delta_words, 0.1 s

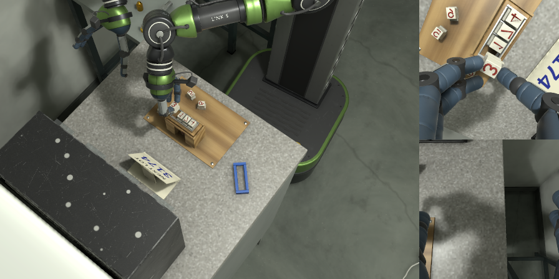R -286 1154 731, -39 78 -50, -83 -6 56, 126, tips 0 -75 146, 12 74 147, -12 74 147. L -102 1180 607, 12 99 -1, -20 1 -98, 13, tips 0 17 145, 12 -14 147, -12 -13 146. Camera 1324, 0 92 39, 100 0 0

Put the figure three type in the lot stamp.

R right 0 tipaway 0 L down 17 tipaway 5 cw 4 tipright 3 close 2t500499499i500501499m500500500
